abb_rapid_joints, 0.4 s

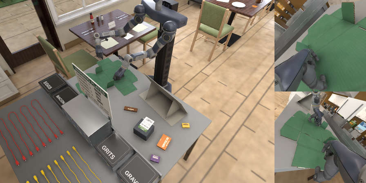R joints 53 47 -50 60 84 -84 -81, 536 -279 817, 9 23 -97, 36 90 25, 32, tips 16 14 108, 16 79 109, 6 43 74, -10 40 66, -22 39 60. L joints -61 32 60 85 -29 -63 0, 546 64 781, 1 1 -100, -100 -1 -1, 32, tips 16 -15 108, 16 -79 109, 6 -44 74, -10 -40 66, -21 -39 60. Torso joints 551. Base. Camera 1173 1198 2035, -40 -53 -75, -80 60 0
T_ROB_R: MoveAbsJ [53.0,46.6,-50.3,60.2,84.4,-83.9,-80.8], vmax, fine, tool0;
T_ROB_R: g_MoveTo 32.0;
T_ROB_R: Set_thumb [15.5,14.2,108.2];
T_ROB_R: Set_index [15.8,79.3,108.7];
T_ROB_R: Set_middle [6.3,43.2,73.8];
T_ROB_R: Set_ring [-9.9,40.2,66.1];
T_ROB_R: Set_little [-21.6,39.0,59.5];
T_ROB_L: MoveAbsJ [-61.4,32.5,60.2,84.9,-28.7,-63.3,0.2], vmax, fine, tool0;
T_ROB_L: g_MoveTo 31.5;
T_ROB_L: Set_thumb [15.5,-14.8,107.9];
T_ROB_L: Set_index [15.5,-79.0,109.0];
T_ROB_L: Set_middle [6.1,-43.6,74.3];
T_ROB_L: Set_ring [-9.8,-40.0,66.1];
T_ROB_L: Set_little [-21.3,-39.1,59.8];
Set_torso [550.8];
Set_base [0.0,0.0,0.0];

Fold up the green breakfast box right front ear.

T_ROB_R: MoveAbsJ [64.2,31.9,-59.3,85.8,71.7,-84.2,-67.9], vmax, fine, tool0;
T_ROB_R: g_MoveTo 32.2;
T_ROB_R: Set_thumb [15.3,14.8,108.2];
T_ROB_R: Set_index [15.3,79.7,108.5];
T_ROB_R: Set_middle [5.6,43.2,73.9];
T_ROB_R: Set_ring [-9.9,40.2,66.2];
T_ROB_R: Set_little [-21.4,39.0,59.6];
T_ROB_L: MoveAbsJ [-61.2,32.4,60.3,83.8,-28.9,-62.7,0.7], vmax, fine, tool0;
T_ROB_L: g_MoveTo 33.2;
T_ROB_L: Set_thumb [17.1,-13.5,108.8];
T_ROB_L: Set_index [14.6,-80.7,110.0];
T_ROB_L: Set_middle [6.1,-43.7,74.4];
T_ROB_L: Set_ring [-9.9,-40.0,66.1];
T_ROB_L: Set_little [-21.1,-39.1,59.8];
Set_base [-0.1,0.0,0.0];
